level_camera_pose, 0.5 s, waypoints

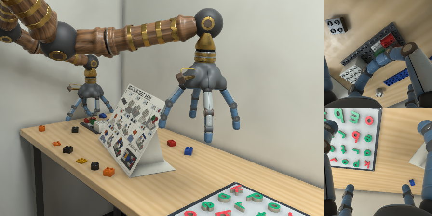R 124 272 892, 0 100 0, -9 0 100, 195, tips 0 -110 179, 109 0 179, 0 109 179, -109 0 179. L -351 483 1621, 0 100 1, -71 -1 70, 0, tips 0 9 160, 133 0 167, 0 -6 160, -134 0 167. Base. Camera 540, 1 25 97, 100 -5 0
R531568473500600500491500600195t500500500i500500500m500500500r500500500 L412621655500600501429499570000t500500500i500500500m500500500r500500500 B500500500

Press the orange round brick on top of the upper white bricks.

L393615630500600500401500517030t500516503i512500491m500481503r488500491
